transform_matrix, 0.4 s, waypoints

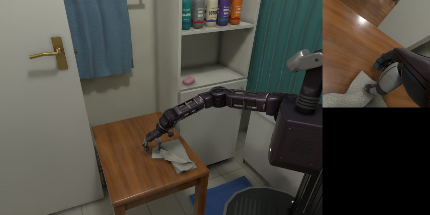R 637 9 544, -4 -1 -100, 90 42 -4, 43, tips 13 12 104, 18 67 106, 3 67 105, -11 67 102, -23 69 92. Camera 239 829 1299, 34 -80 -49, -92 -38 -2
matrix: -0.424 0.905 -0.042 0.637 0.906 0.424 -0.009 0.009 0.009 -0.042 -0.999 0.544; gripper: 0.043; thumb: 0.013 0.012 0.104; index: 0.018 0.067 0.106; middle: 0.003 0.067 0.105; ring: -0.011 0.067 0.102; little: -0.023 0.069 0.092

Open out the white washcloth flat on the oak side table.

matrix: -0.424 0.905 -0.036 0.637 0.906 0.423 -0.011 0.009 0.005 -0.038 -0.999 0.542; thumb: 0.013 0.012 0.105; index: 0.018 0.066 0.106; ring: -0.010 0.067 0.102; little: -0.023 0.068 0.091
